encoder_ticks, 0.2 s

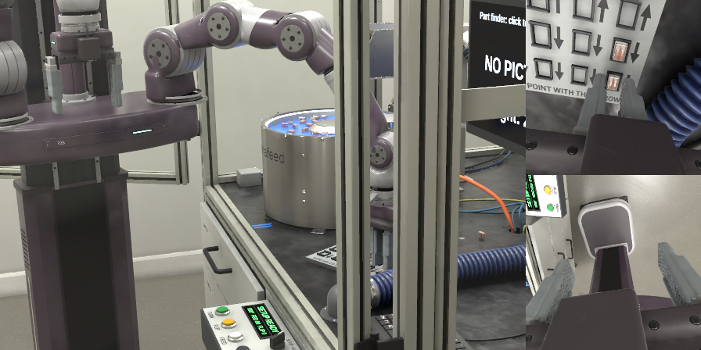R joints -19 2 2 121 0 55 19, 337 -93 402, 0 0 -100, 0 -100 0, 94. L joints 31 68 16 64 0 31 73, 469 437 40, 0 -1 -100, 97 25 0, 19. Torso joints 777. Base. Camera 1789 -535 673, -85 46 -27, 48 88 -4
1832,2070,2070,3430,2048,2670,2264,94,2404,2824,2235,2780,2052,2403,2879,19,777,0,0,2048

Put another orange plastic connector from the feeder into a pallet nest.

1832,2070,2070,3431,2048,2669,2264,94,2405,2769,2239,2818,2052,2417,2879,19,777,0,0,2048
